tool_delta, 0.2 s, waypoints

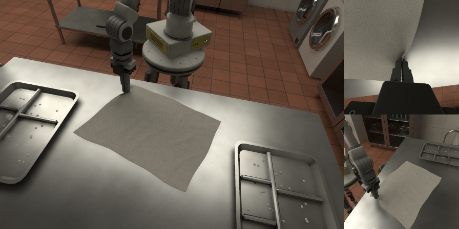R -129 564 600, 0 100 -1, -91 1 42, 2. Camera 577, 7 76 65, 100 -9 0

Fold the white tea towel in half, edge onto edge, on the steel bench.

R499495506500500500498
